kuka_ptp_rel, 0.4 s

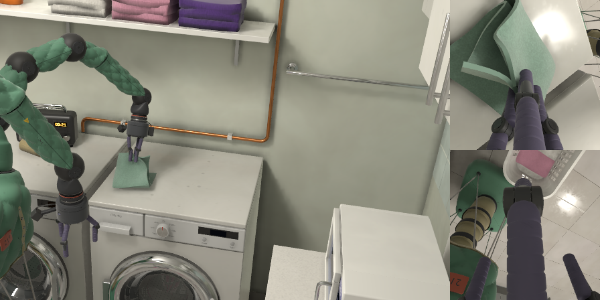R joints -11 33 -2 126 -37 33 -16, 425 -102 1006, 0 0 -100, 88 -48 -1, 99. L joints 52 27 23 71 2 62 -55, 378 548 955, -1 -40 -92, -3 -92 40, 13. Torso joints 318. Camera 998 -1273 1916, -13 89 -43, 98 17 6

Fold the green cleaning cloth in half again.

R: PTP_REL {A1 -0.05, A2 0.03, A3 0.00, A4 -0.03, A5 0.00, A6 0.03, A7 0.05}
L: PTP_REL {A1 2.36, A2 5.03, A3 -1.75, A4 -4.45, A5 4.26, A6 4.17, A7 -0.38}
L: GRIP(9.3)
